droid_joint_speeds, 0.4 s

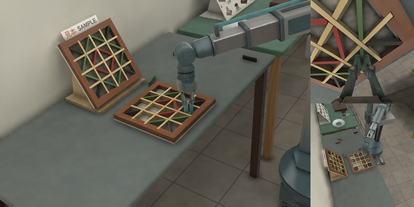R joints 41 82 103 103 6 -81 93, 565 -415 31, 8 8 -99, -71 71 0, 7. Torso joints 646. Camera 1592 310 910, -63 -54 -56, -61 79 -9

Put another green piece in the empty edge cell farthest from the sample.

[0.00, 0.00, 0.000, 0.000, 0.00, 0.00, 0.00, 0.77, 0.000]
